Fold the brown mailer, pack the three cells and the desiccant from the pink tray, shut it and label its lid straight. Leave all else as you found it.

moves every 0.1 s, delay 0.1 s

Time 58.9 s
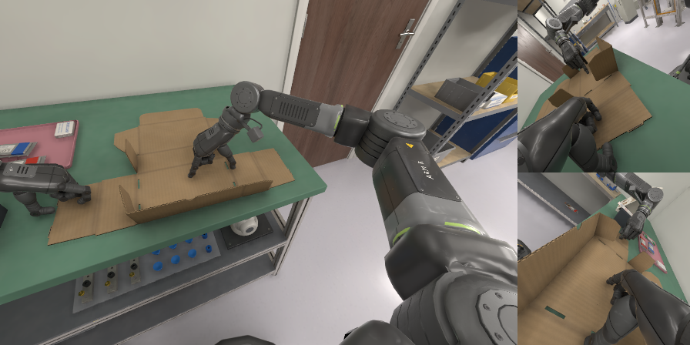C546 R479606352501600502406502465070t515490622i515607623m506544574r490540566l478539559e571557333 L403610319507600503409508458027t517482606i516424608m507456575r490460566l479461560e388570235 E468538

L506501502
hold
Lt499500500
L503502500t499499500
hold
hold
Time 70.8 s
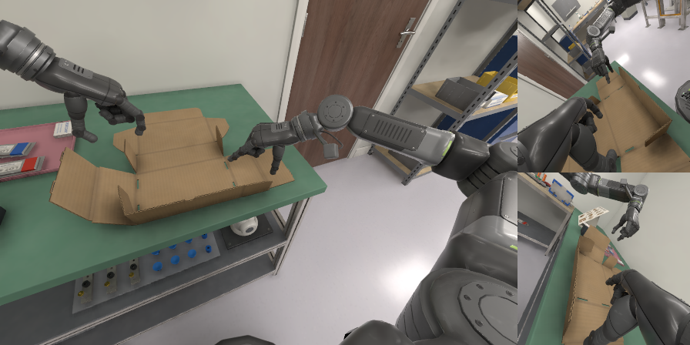C546 R508592343465594502406465503070t515488623i515605624m506544574r490540566l478539559e612555309 L440567335498600499409498459044t515493619i515411623m507456574r490460566l479461559e403545256 E468538

R481509465500513504500 L528548511499500501500t498509504i500492502
R477506482 L521562510t501513503i501490502
L516564508t502513500i501488499
R498499498 L510561504t501510498
L506553500e502527498
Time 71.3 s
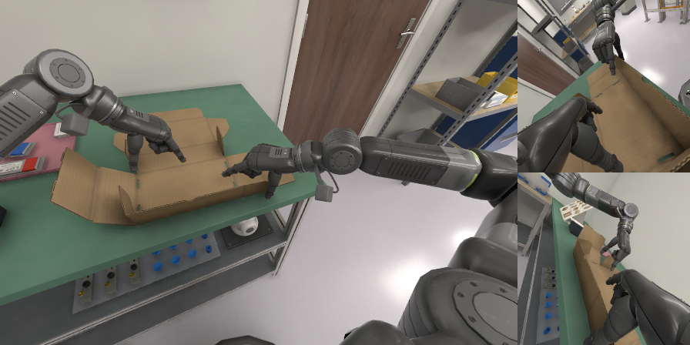C546 R504595331462592508410461518071t515488623i515606624m506544574r490540566l478539559e618553301 L452592340497600498409496459067t516508624i515397625m507456574r490460566l479461559e410555261 E468538

R500499498 L502541498
L500529498
L500517499
R499499501 L499513499
R498497511500499500500 L499513499i500498499
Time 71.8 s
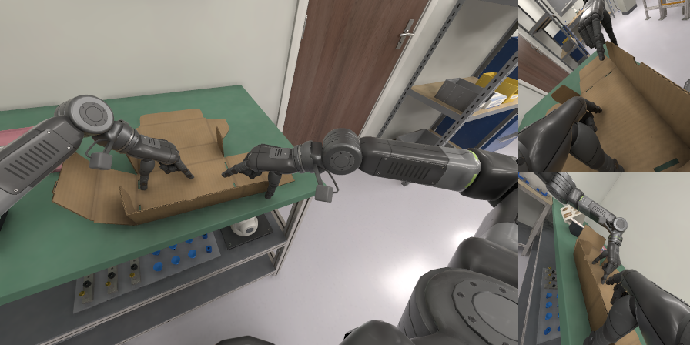C546 R504595332461592508410461518071t515488623i515606624m506544574r490540566l478539559e618553302 L452606341499600500409499459071t515512623i515396624m507456574r490460566l479461559e409565261 E468538

R496493521500497500500 Li500498499
R492491524500492500500
R487491521500488499500 Li500497499
R481493517500484500500 Lt500498501i500496499
R476494515500483500500e471508529
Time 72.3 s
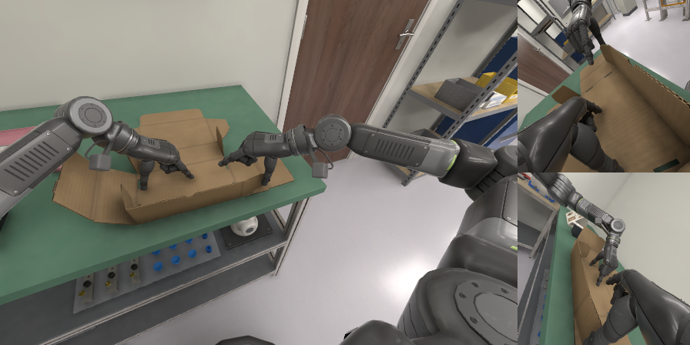C546 R501592340461592504408461508072t516488623i515606624m506544574r490540566l478539559e613555308 L452606341500600500409500459072t515513622i515396624m507456574r490460566l479461559e409566261 E468538

R473499511500482500500 Li500497499
R471502507500482500500 Li500497499
R471506501500482500500t499502501 Li500497499
R472507495500483500500 Li500497499
R474507489500483500500
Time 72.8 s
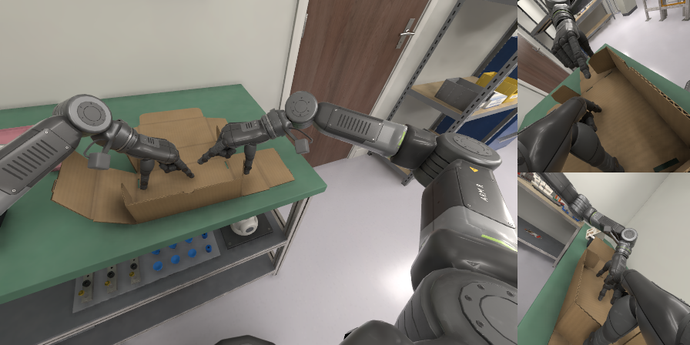C546 R488592343462592492410461480073t515486622i515606624m506544574r490540566l478539559e598559321 L452606341499600500409499459072t515512623i515395624m507456574r490460566l479461559e409565261 E468538

R476507484500483500500t499503500
R479508481500483500500t499503500
R483508479500486500500
R488506480500491500500e488502505
R491504481 Lt499499500
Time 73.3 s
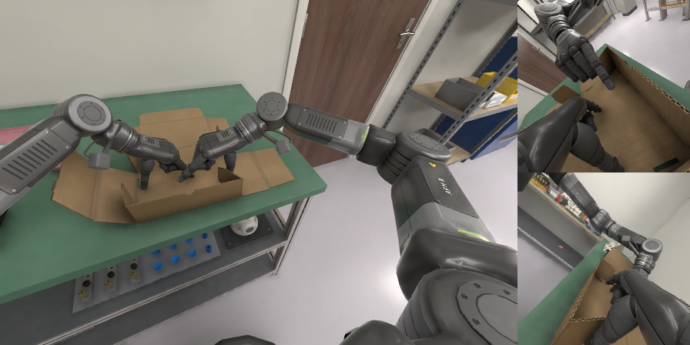C546 R478596334465592482418461457071t514489622i515606624m506544574r490540566l478539559e585564328 L453606341499600500409499459072t516512623i516394624m507456574r490460566l479461559e409565261 E468538

R494501483t500502500
R496501485t501503501
R499501490t502504501
hold
R499500505500501499500t502503501
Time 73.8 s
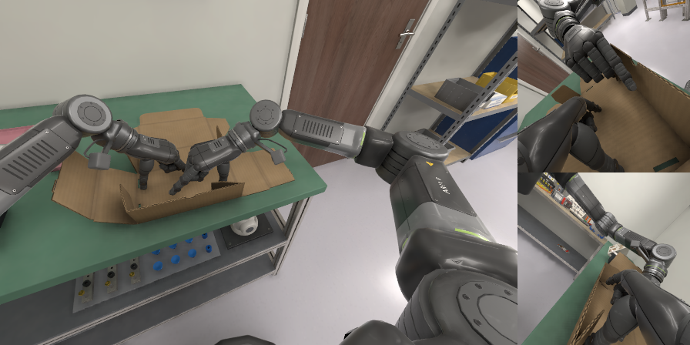C546 R476597327466592482419461456068t514491623i515606624m506544574r490540566l478539559e584564328 L453606341499600500409499459072t515512623i515394624m507456574r490460566l479461559e410565261 E468538

R498498515501502498500t502501501
R499496524502502497500 Lt498498500
R502495530502502497500t501505502i500495502 Li499498499
R506495541501503499500 Lt499497500
R513496551500505500500t500506501i500494501e496497502 Lt499495501
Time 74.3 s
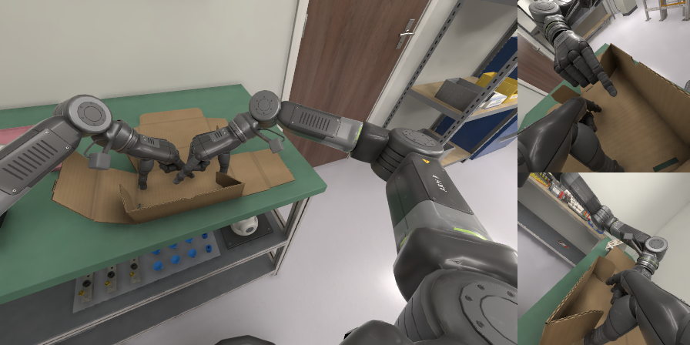C546 R476596335468594484417465457066t516493624i515605624m506544574r490540566l478539559e582563329 L453606341499600500409499459073t515513622i515394624m507456574r490460566l479461559e409565261 E468538

R529500548501506498500t499503500i500494500e507495498
R544503537502505495500t499504499i500493500e518491494
R554506528503503492500t499506498i500492498
R557507524504503491500t500508494i500493497 Li499500500
R557507523504503490500t500510488i500491491
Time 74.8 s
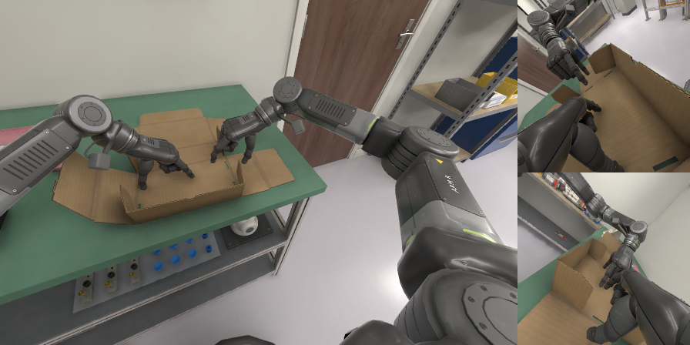C546 R494597356474596489412472463049t515503624i515591624m506544574r490540566l478539559e586561328 L452606341499600500409499459073t515512622i515393623m507456574r490460566l479461559e409565261 E468538

R556508523504503490500i500492489
R552510522504502490500t500505490i501490486 Li500501500
R547513519503502491500t500506492i500497492e513494493
R535515514503501492500i500497495
R524514510502500494500t500504499i500499501l501500500
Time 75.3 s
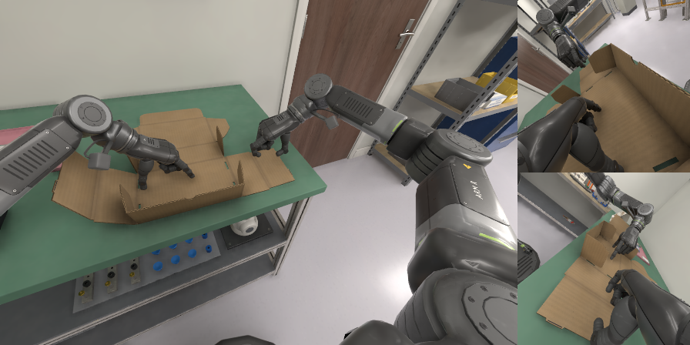C546 R520602367488599496407487466031t516515608i516578609m506544574r490540566l478539559e596559323 L452606341499600500409499459072t515512622i515393623m507456574r490460566l479461559e409565261 E468538

R511510505t500508498i501492498m500500498r500500498l501501498 Li500502501
Rt500502499i500499499m501500500r499500500l501500500
Rt501507497i501492496m500500498r500500498l500500499 Li500504501
Rt500496500i499503500m500500501r500500501l500500501 Li500505501
Rl500500501
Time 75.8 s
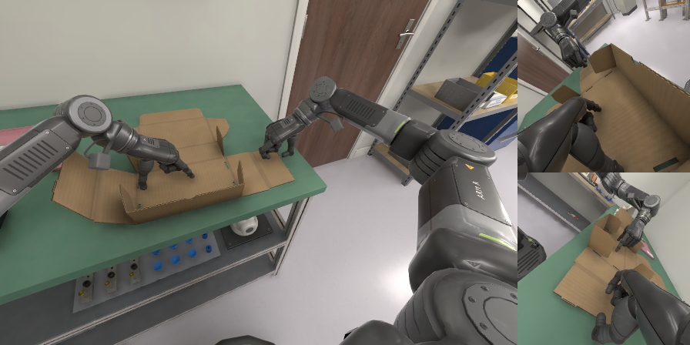C546 R524606369492600497407492465022t516521606i517573607m506544573r490540565l479539559e597559322 L452606341499600500409499459072t515512622i515393623m507456574r490460566l479461559e409565261 E468538

Rt500495501 Li499507502
Ri500502500 L500512499i499509503
R499500500 Li500511503
Li500512503
Li500513503
Li500513503
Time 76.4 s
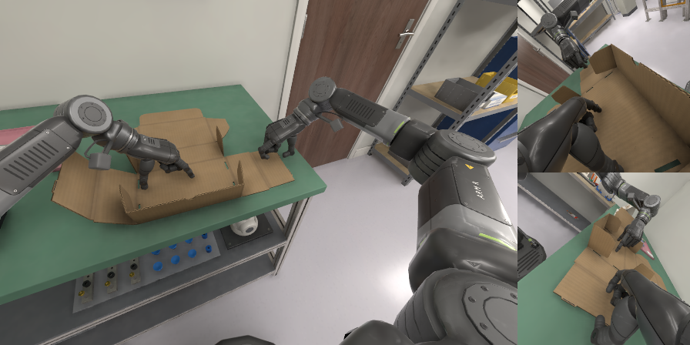C546 R524606369492600497407492465027t516517607i516576607m506544574r490540566l479539559e596559322 L453606341500600500409500459071t515512623i515396624m507456574r490460566l479461559e409565261 E468538

Li500513503
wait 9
R500507500 Lt500497500
R500514500 Li501513503
R500514500
R499507500
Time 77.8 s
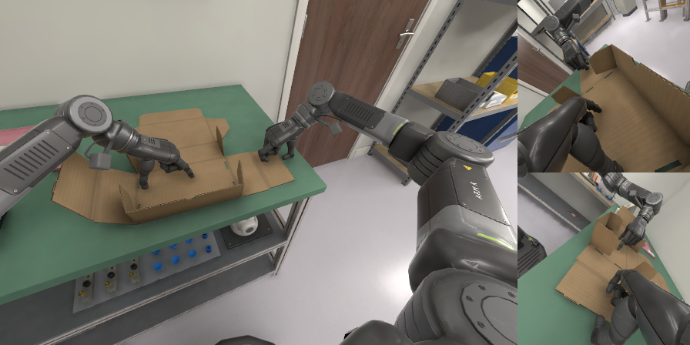C546 R524608369492600497407492465027t516517607i516576607m506544574r490540566l479539559e596559322 L453606341500600500409500459070t515511622i515396624m507456574r490460566l479461559e409565261 E468538

R498502500
R497502499
R494502498 Lt501497501
R493502497
R494502497500500500500
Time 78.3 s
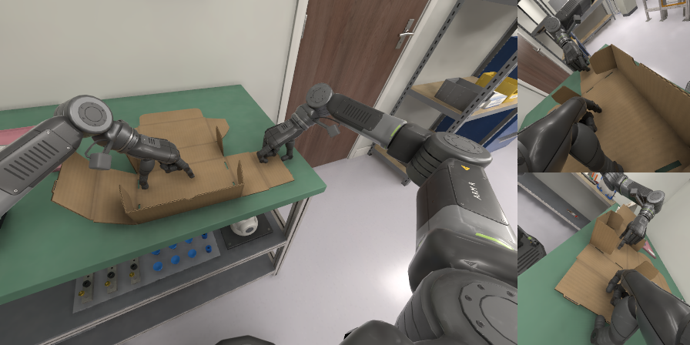C546 R523610369492600498407492465027t516517607i516576607m506544574r490540566l479539559e596560322 L453606341500600500409500459070t515511622i515396624m507456574r490460566l479461559e409565261 E468538

R496502498
hold
Rt500501499
Rt500502499 Lt501496501
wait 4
R497500498
R496499498t500502499
R496496498499500501500
R496494499499500502500
R496491498499500503500t500503499
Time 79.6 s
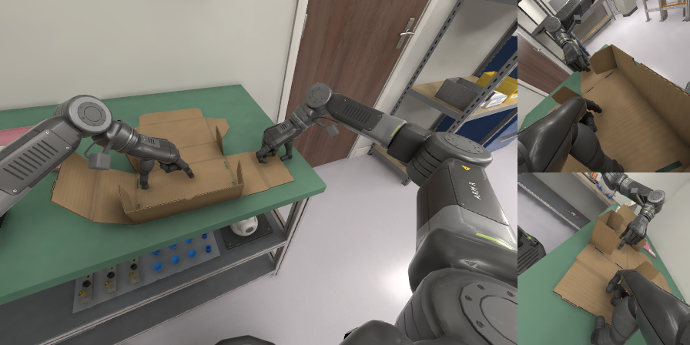C546 R523609368492600498406492465028t516517607i516576607m506544574r490540566l479539559e596560322 L453606341500600500409500459070t515511623i515397624m507456574r490460566l479461559e409565260 E468538

R496489498499500503500
R495484497498499504500 Lt501497500
R493480497497499506500
R488475495497499509500
R484473493496500510500 Lt501496501
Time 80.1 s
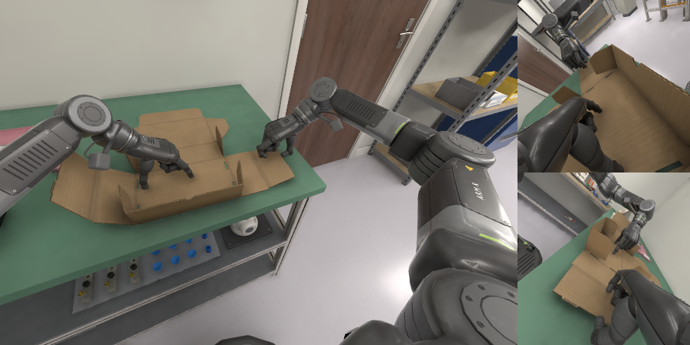C546 R522604368486599495407486466028t516516607i516576607m506544574r490540566l479539559e596559322 L453606341500600500409500459069t515511622i515397624m507456574r490460566l479461559e409565260 E468538

R480474491496500510500t499504498
R478478490496499509500e498496502
R477483491496499509500e497498502
R478488491497500508500t500502499
R484493494498500506500
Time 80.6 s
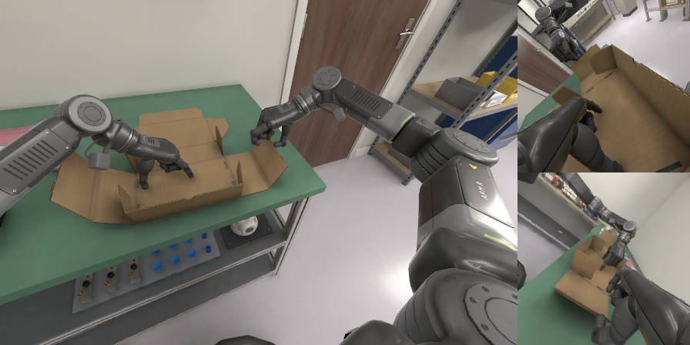C546 R515592365473596491410471467025t516519606i516576607m506544574r490540566l479539559e596558322 L453606341500600500409500459069t515511622i515397624m507456574r490460566l479461559e409565261 E468538

R491497496t500499500
hold
hold
Rt500499500 Lt501497501
Rt500498500
Rt500498501
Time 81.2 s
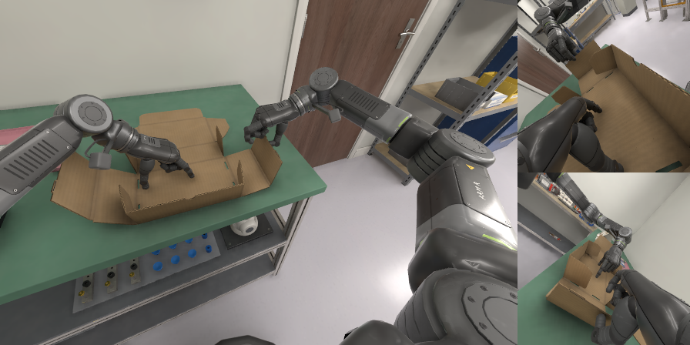C546 R510590363467594488412465467025t516519606i516576607m506544574r490540566l479539559e596559322 L453606341500600500409500459069t515510623i515397624m507456574r490460566l479461559e409565261 E468538

hold
Lt501498500
hold
hold
hold
hold
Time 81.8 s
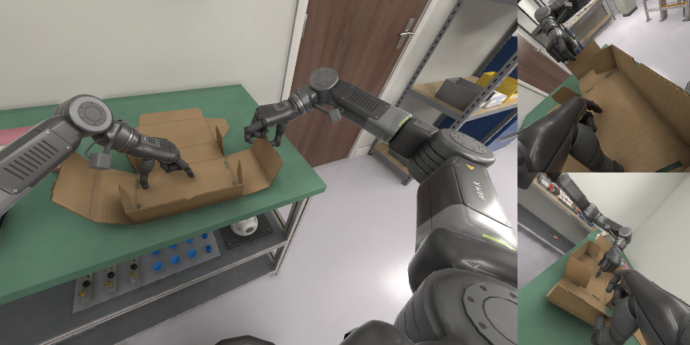C546 R510590363467594488412465467028t516517607i516576607m506544574r490540566l479539559e596559322 L453606341500600500409500459069t515510622i515397624m507456574r490460566l479461559e409565261 E468538

hold
R507501503500500498500
R516504507501500495500
R525511510503500492500
R527519511504500491500 Li500512503
R523528510503500492500t501501499
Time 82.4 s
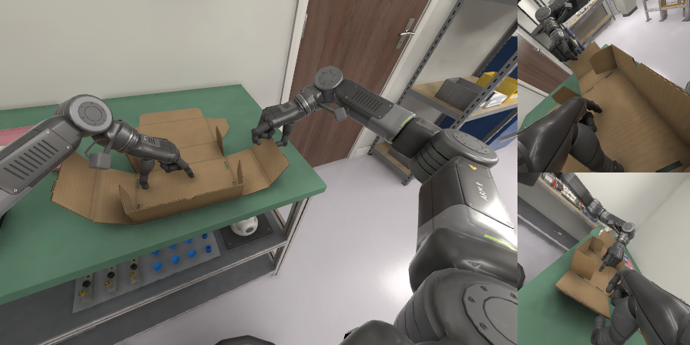C546 R517593366473596491410471466028t516517607i516576607m506544574r490540566l479539559e597558322 L453606341500600500409500459069t516510622i515397624m507456574r490460566l479461559e409565261 E468538

R517532507502500493500
R509532504501500495500
R504528502501500496500t499500500
R498518500501500498500
R494508498
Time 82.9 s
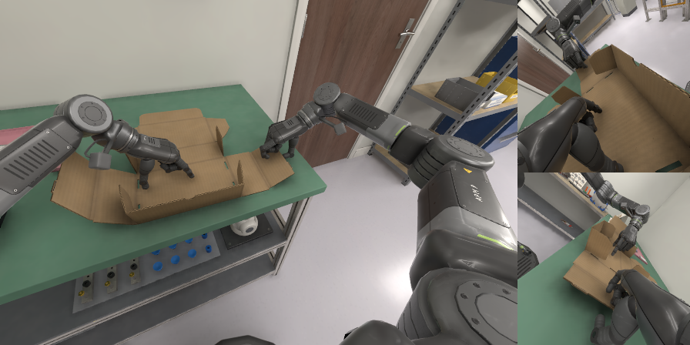C546 R524606369481598493408480466026t517518606i516576607m506544574r490540566l479539559e597561321 L453606341500600500409500459069t515510622i515397624m507456574r490460566l479461559e409565261 E468538

R490502496500500501500
R488497495499500502500i500500501
R489485495e500494501
R490472496500500502500e501490501
R487461495500500502500e500488501
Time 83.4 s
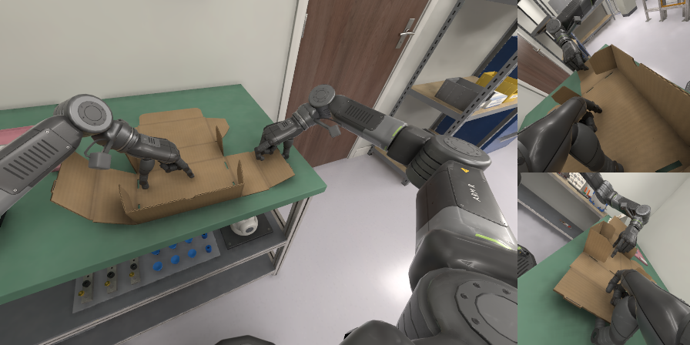C546 R520605367480598493408479466027t516518606i516576608m506544574r490540566l479539559e596561322 L453606341500600500409500459069t515510622i515397624m507456574r490460566l479461559e409565261 E468538

R481456492
R473456489
R468459486499500501500
R462464485499500503500
R460469484499500504500i500497500 Li501512503
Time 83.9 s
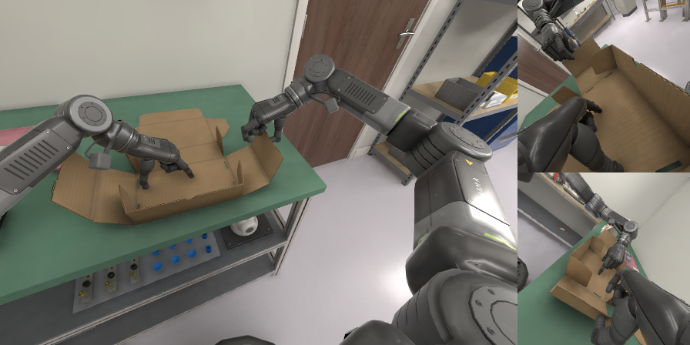C546 R508586362478597492409476466027t516518606i516576608m506544574r490540566l479539559e594556324 L453606341500600500409500459069t515510622i515397624m507456574r490460566l479461559e409565261 E468538

R459478483499500504500t500504500i500496499e484495509
R459484483498500504500t501509498i501491497m500500497r500500497l500500498e483495509
R460492483498500503500t501515496i502488495l501500497
R461498484498500503500t501510497i501493497m500500497r500500497
R464504485499500504500t501505499i500497500m500500497r500500497l501501497
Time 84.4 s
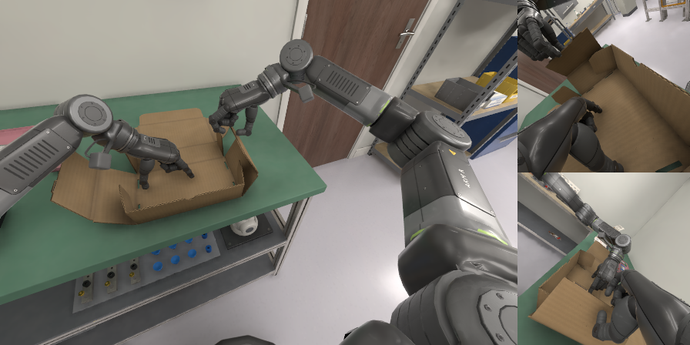C546 R489577354472596490410470467012t516527604i518565604m506544571r490540563l479539557e586554328 L453606341500600500409500459069t516510623i515397624m507456574r490460566l479461559e409565261 E468538

R467507486499500504500t501500502i500501503m500500497
R472509488t500498502i499501503m500500498r500501498l500501499
R479508491500500502500t500494503i499504503m500500505r500500503l500500502
R489505496t500493502i499504501r500499503
R499501500t500493502r500499503
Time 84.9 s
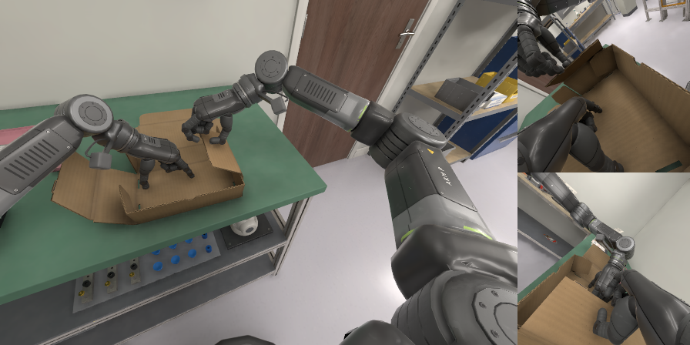C546 R476580349468594489412466467013t517527605i517567608m506543571r490540563l479540556e579557331 L453606341500600500409500459069t516510623i515397624m507456574r490460566l479461559e410565261 E468538

R512493505500500499500t500495502r500500502l500500502e507493498
R524487510501500497500t500494501i500503500 Lt500498501
R538486516501500495500t499490501i499507500
R547492519502500495500t498490500r500500501l500499501
R546502519502500495500t499494500 Li500511502
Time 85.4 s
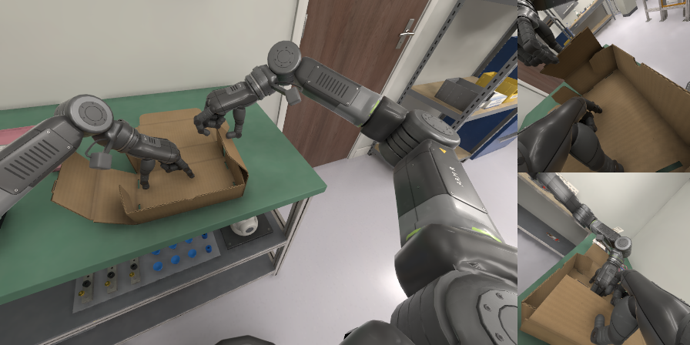C546 R486576353472595490411470466027t516516607i516574608m506544574r490540565l479540559e582554330 L453606341500600500409500459069t515510623i515397625m507456574r490460566l479461559e410565261 E468538

R539511516501500496500t500501499
R532516514501500496500t500504499m500500501
R530516513501500496500e513501493
R527507513502500494500e508495496 Li501511503
R522495512502500492500m500500502e502491499
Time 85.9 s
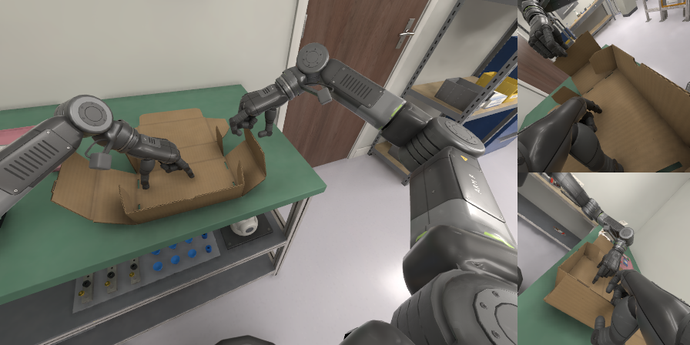C546 R504582361477597492409476466028t516517607i516576608m506543573r490540566l479539559e591555326 L453606341500600500409500459069t515510623i515397624m507456574r490460566l479461559e409565261 E468538

R511478508503500491500e496487502
R501467502503500492500e489485506
R493463498503500492500m500500499e487482506
R491468496503500493500
R493481497502500495500 Lt500498500
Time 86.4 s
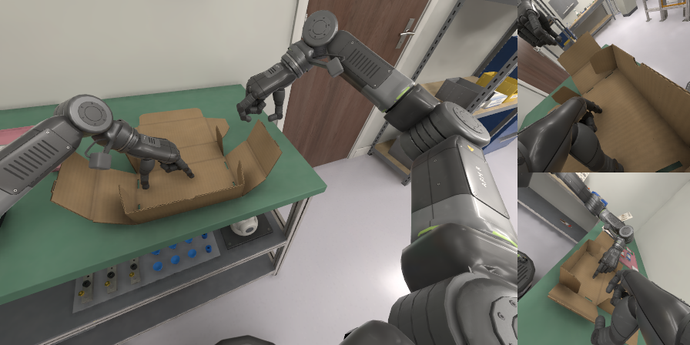C546 R508570363490599497407490465027t516517607i516576608m506544575r490540566l479539559e588549327 L453606341500600500409500459068t515510623i515397625m507456574r490460566l479461559e409565261 E468538

hold
R499498500
Lt501497500
Lt501498500
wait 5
Lt500498501
hold
hold
hold
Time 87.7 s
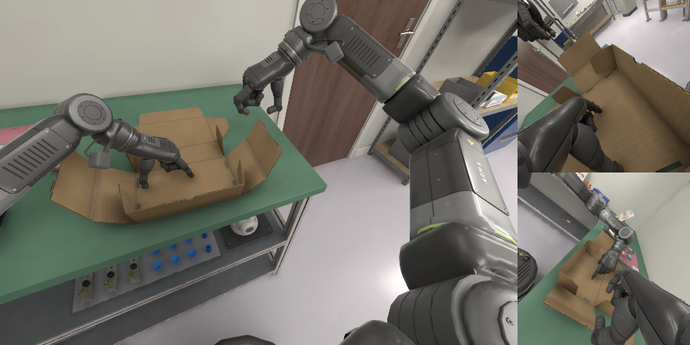C546 R507566362493600498406493465027t516517607i516576608m506543574r490540566l479539559e586546328 L453605341500600500409500459069t516511622i515397625m507456574r490460566l479461559e409565261 E468538

hold
Lt500497500
hold
hold
Lt500497501
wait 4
Lt500497500
hold
hold
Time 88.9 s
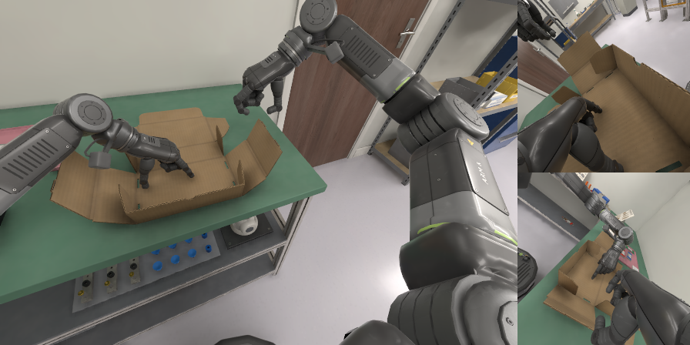C546 R507566362493600498406493465027t516517607i516576608m506543574r490540566l479539559e586546328 L453605341500600500409500459069t515510623i515397625m507456574r490460566l479461559e409565261 E468538

Lt500498500
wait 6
R490502506501500498500 L500505497499499504500
R479503514503500497500 L504497497501499505500
R465505524505500495500 L509485497503500506500
R459505528506501493500 L513474497505500506500t500502501e498482501
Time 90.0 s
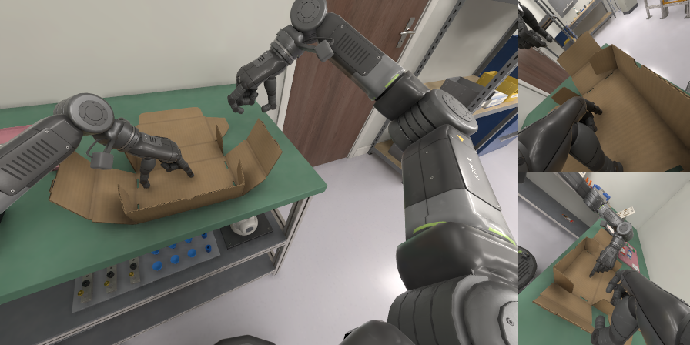C546 R503567365496600500406496465027t516517607i516576608m506543574r490540566l479539559e582545329 L454604340498600502409498458065t515509622i515402626m507456574r490460566l479461559e409565259 E468538

R457506528507501493500 L520469497506500504500t500503501i501500500e501480502
R461506526507500493500 L524475497506500503500t500503500i500490497
R469505521506500495500 L523484498504500502500i499488497
R477505515504500496500 L518491500503500502500i499490498
R488502508 L509495500
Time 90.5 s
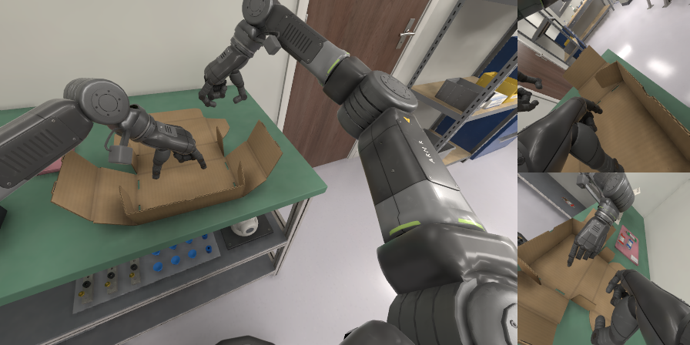C546 R485571379506599509406509466027t516517607i516576608m506543574r490540566l479539559e558541334 L464595341491599510409496458070t515512623i515397624m507456574r490460566l479461559e409558261 E468538

hold
hold
hold
R500500499
hold
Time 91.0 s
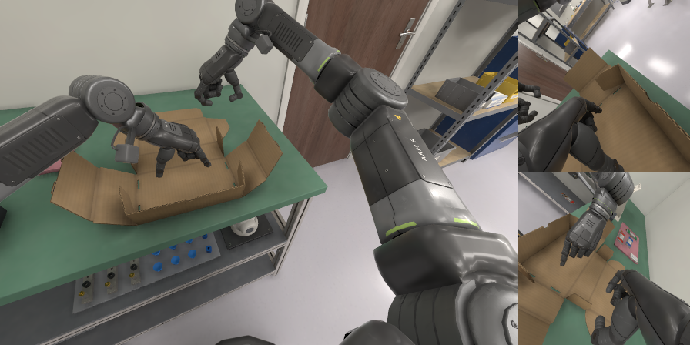C546 R483571380507599510407510466027t516517607i516576608m506543574r490540566l479539559e553541334 L465594341491599511409496458071t515512623i515396624m507456574r490460566l479461559e410558261 E468538

hold
L499500498
hold
hold
hold
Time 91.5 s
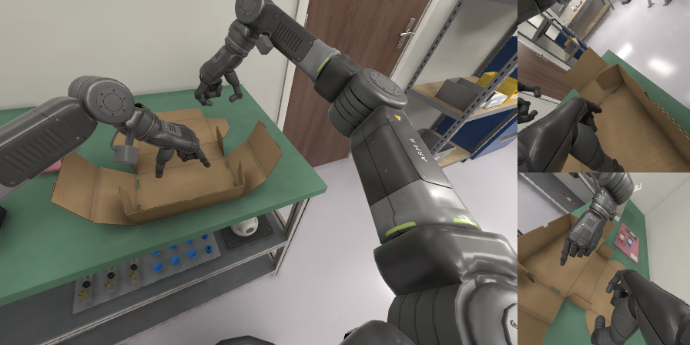C546 R483572381507599510407510466027t516517607i516576608m506543574r490540566l479539559e553541334 L465594341491599511409496458071t515512623i515396624m507456574r490460566l479461559e410558261 E468538

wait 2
Li501498499m499500504
Li504498499m498496522
Li507497499m498472543
Li507496499m501448544
Lm501448527
Lm501464508
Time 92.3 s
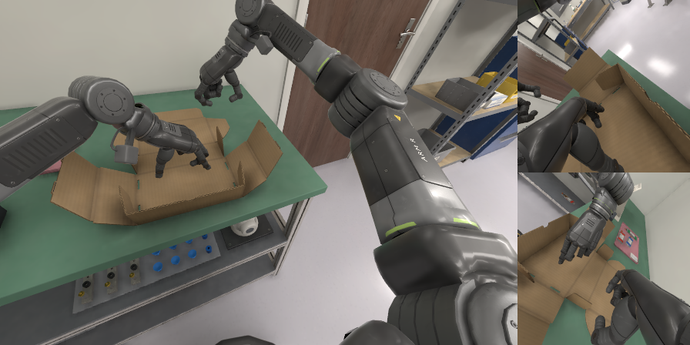C546 R483572381507599510407510466027t516517607i516576608m506543574r490540566l479539559e553541334 L465594341491599511409496458082t515512623i522398625m505432618r490460566l479461559e410558261 E468538

Li501497499m501483500
hold
hold
Lm500499500
Rt501499503i500503505m500500503
Rt503492511i501511513m499504520
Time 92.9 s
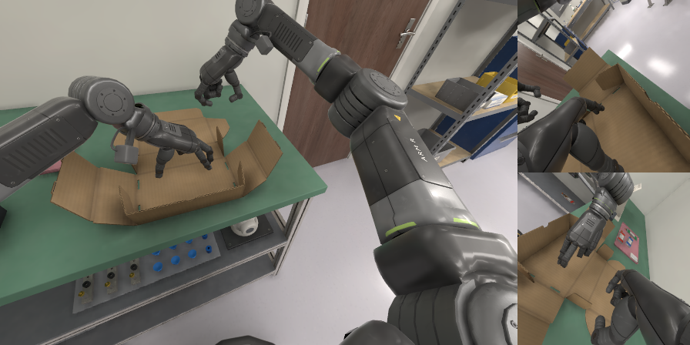C546 R483572381507599510407510466028t516517607i516576608m506543574r490540566l479539559e553541334 L465594341491599511409496458096t515512623i524396625m507394625r490460566l479461559e410558261 E468538

Rt501482516i502522516m498519540
Rt498475513i506521511m500549545
Rt498479506i506516504m501558530
Rt499490500i505506500m502541511
Rt499496499i503503499m501520500
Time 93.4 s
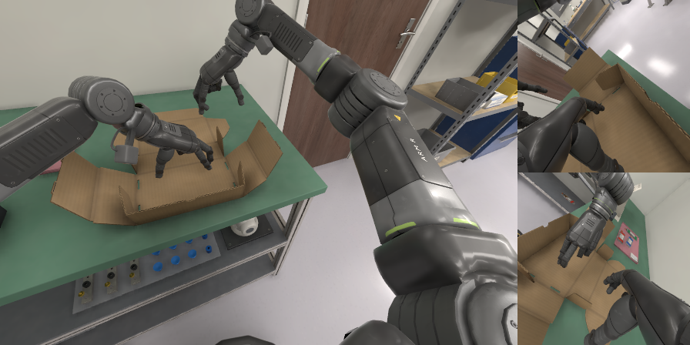C546 R483572381507599510407510466094t516491624i522604625m506595626r490540566l479539559e553541334 L465594341491599511409496458096t515512623i524396625m507394625r490460566l479461559e410558261 E468538

hold
hold
Rt500499500
Rt500503501i500501500m500497500
R499500498 L500500498
R499501498t500506501m500498500 L500501498
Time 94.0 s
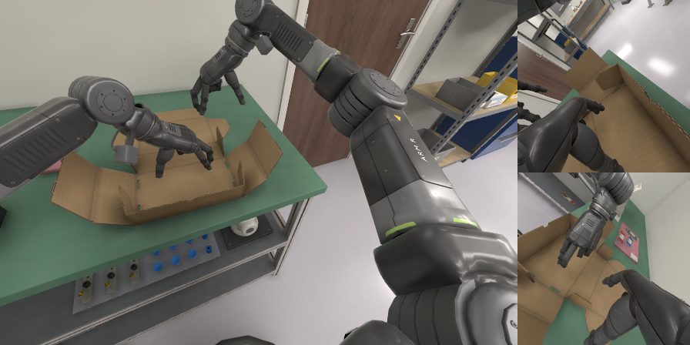C546 R483572381507599510407510466096t515489623i524602626m506605625r490540566l479539559e553541334 L465594341491599511409496458096t515512623i524396625m507394625r490460566l479461559e410558261 E468538

R499504498t500507501i500497500m500495500 L499503499
R499506498t500508500i500495500m500493500 L499503499
R499507498t500511500i500491500m500488500 L500504499
R499507498t500505500i500490500m500488500 L500504498
R499508498t500507500i500489500m500488500 L500504498
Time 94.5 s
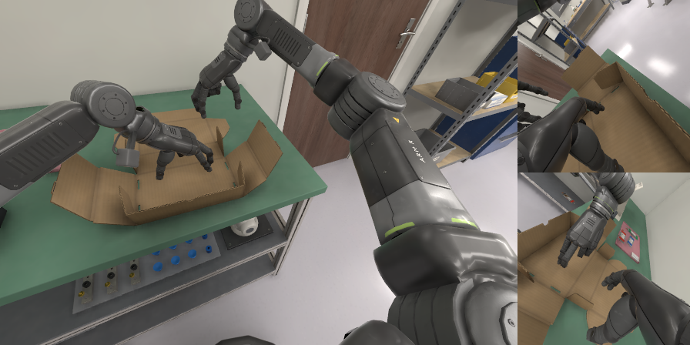C546 R483574380507599510407510466081t515500624i524596626m506596625r490540566l479539559e553542334 L465596341491599511409496458096t515512623i524396625m507394625r490460566l479461559e410559261 E468538

R499510498t500507500i500490500m500489500 L500504498
R498512498t500512500i500490500m500488500 L500504499
R497514497t500511500i500489500m500494500 L500504499
R497514497t500511500i500490500m500495500 L499503499
R498512498t500503500i500495500m500495500
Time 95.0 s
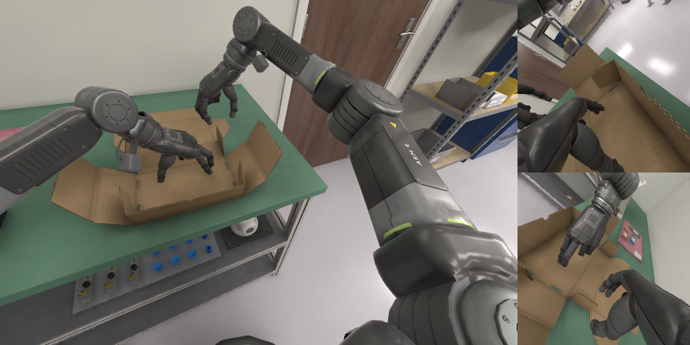C546 R482581380507599510407510466047t515515624i523577626m506578625r490540566l479539559e554545334 L465598341491599511409496458096t515512623i524396625m507394625r490460566l479461559e410560261 E468538

R499507498t500503500i500497500 L500500498
Rt500501500i500498500m500499500
Rt501509499i500494499m500497499r500501499l500500499
Rt500502500i500500499m500499500r500501500l501500500 L499499499
hold
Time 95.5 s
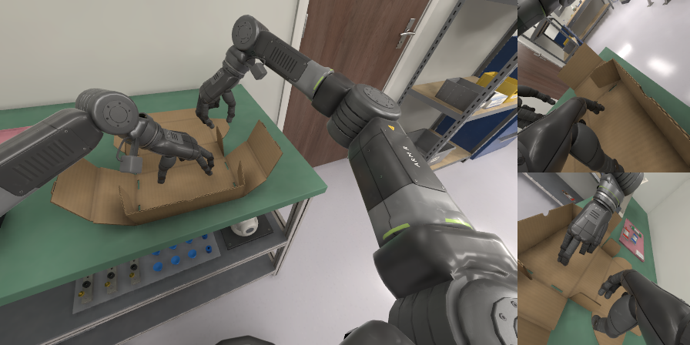C546 R482584380507599510407510466034t515522624i523570625m506573625r490540565l478539559e554547334 L465599340491599511409496458096t515512623i524396625m507394625r490460566l479461559e410561261 E468538

Ri500503500l500500501
hold
R500498497e500496500 L501498498
hold
hold
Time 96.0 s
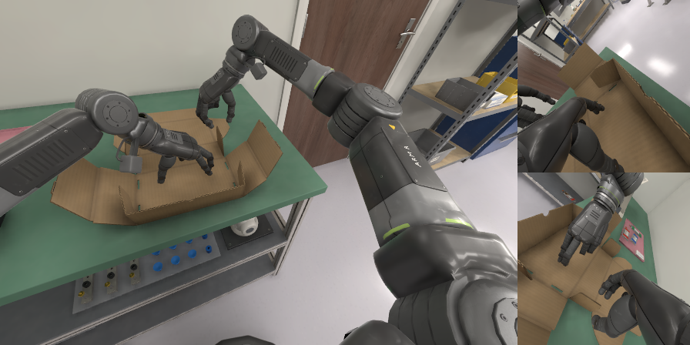C546 R482583380507599510407510466037t515521625i524573625m506573625r490541566l478539560e555547334 L465599340491599511409496458096t515512623i524396625m507394625r490460566l479461559e410561260 E468538

hold
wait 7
R500500498t500501500i500501500 L499500499
R499511499t500504500i500496500m500496500 L499508499
R499522499t500506500i500493500m500493500 L499517499501500500500
R499526499i500490500m500495500 L499520499
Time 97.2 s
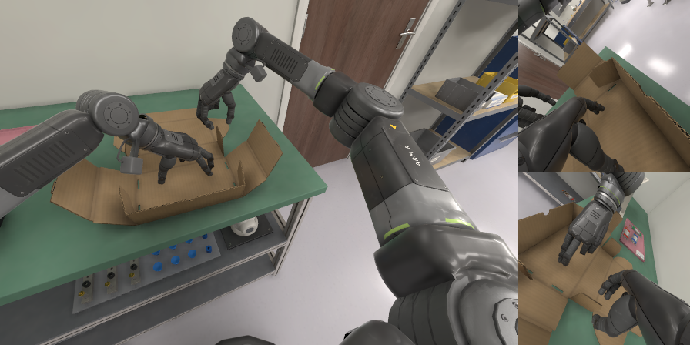C546 R482586380507599510407510466033t515523625i524571625m506571625r490541566l478539560e555547334 L465601340491599511409496458096t515512623i524396625m507394625r490460566l479461559e410561261 E468538

R499520499t500507500i500495500m500495500 L500515499
R499511498t500504500i500496500m500495500 L500508499
R499505498t500505500i500496500m500495500 L499507498
Rt500504500m500495500 Li500498499
Rt500505500i500496500m500495500
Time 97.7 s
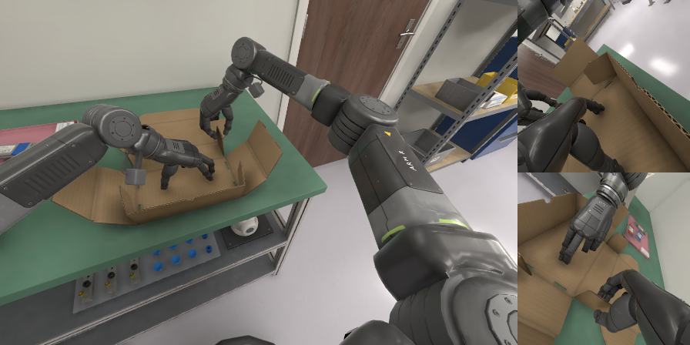C546 R481594380507599510407510466016t515531625i524562625m506562625r490541566l478539560e556551335 L465605341492599513409499458096t515512623i523396625m506394625r490460566l479461559e410565260 E468538

Rt500505500i500496500m500495500 Li500497499m500499501
Rt500505500i500496500m500495500 Li501496499
Rt500505500i500495500m500495500
Rt500505500i500495500m500495500 Lm500498501
Rt500505500i500495500m500495500
